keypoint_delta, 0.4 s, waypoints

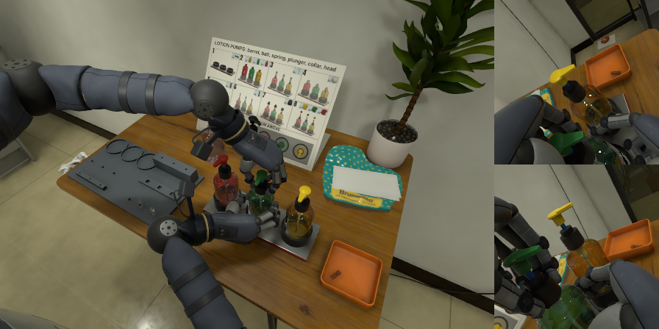R 24 522 377, 46 35 82, 87 0 -49, 53, tips 15 13 124, 23 80 125, 6 81 125, -10 42 56, -22 41 51. L 25 466 379, 0 100 0, -97 0 23, 21, tips 10 -28 124, 22 -64 125, 4 -64 125, -13 -56 121, -27 -59 110. Base. Camera 604, -1 72 69, 100 1 0

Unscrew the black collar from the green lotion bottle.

R500500500513499492487499506t504543487i499478495m499477493r500500500l501499501 L500499499518501482483501521t512468488i498517494m500511496r500500500l500500500 B500500500
